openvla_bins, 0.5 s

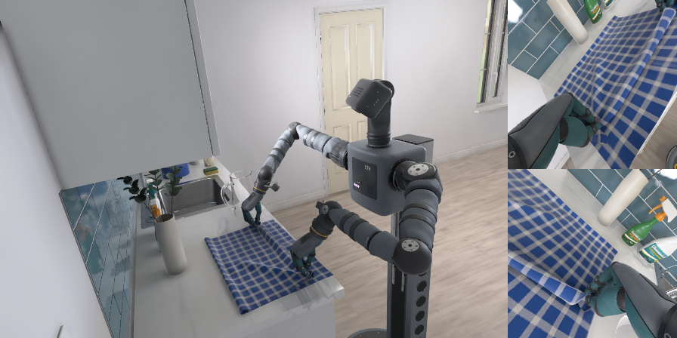R 6 235 1300, 19 92 35, -88 32 -35, 0, tips 15 41 124, 22 53 127, 2 49 125, -13 46 122, -28 49 109. L 170 321 978, 20 93 31, 98 -19 -8, 0, tips 13 -47 121, 22 -47 124, 3 -49 127, -12 -47 122, -28 -49 109. Camera 673, -13 -94 -32

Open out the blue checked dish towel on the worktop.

128 128 129 128 128 128 0 128 128 128 128 128 128 128 128 128 128 128 128 128 128 128 130 128 129 128 128 128 0 128 128 128 128 128 128 128 128 128 128 128 128 128 128 128
